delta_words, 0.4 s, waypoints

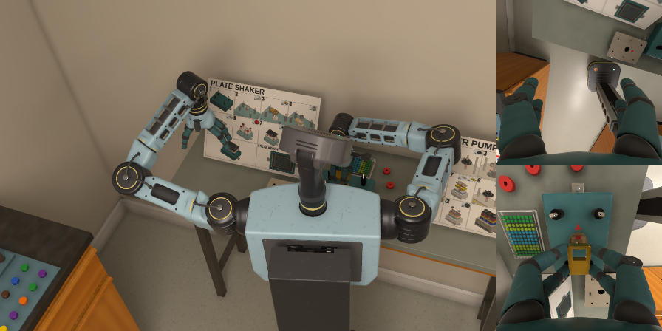R 121 1523 1272, 0 100 0, -38 0 -92, 26, tips 19 -21 131, 19 22 131, -19 21 131, -19 -21 131. L -289 1294 1255, 0 100 0, 99 0 -13, 112, tips 19 66 131, 19 -66 131, -19 -66 131, -19 66 131. Base. Camera 1638, -9 75 66, 99 12 0

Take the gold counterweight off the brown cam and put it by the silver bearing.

R right 125 near 97 tipaway 1 tipleft 2 close 15t500512496i500481493m500481493r500519493 L right 1 up 1 near 1 tipaway 0 B500500500
